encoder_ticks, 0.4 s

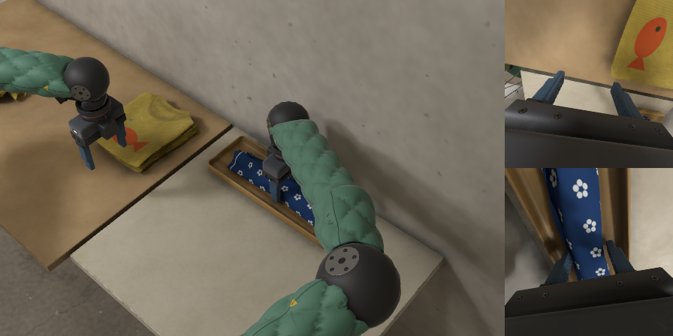R joints 110 16 -119 80 -66 71 -35, 885 21 27, 0 0 -100, -100 -1 0, 59. L joints 125 63 -117 122 -75 86 -35, 636 331 123, -1 -1 -100, 100 2 -1, 80. Torso joints 543. Camera 148 -572 1156, 48 46 -75, 68 -74 -1
3299,2227,694,2958,1295,2858,1646,59,3465,2770,716,3431,1192,3025,1650,80,543

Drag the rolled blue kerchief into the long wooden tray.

3308,2228,701,2956,1301,2871,1644,58,3465,2770,716,3431,1192,3025,1649,80,543
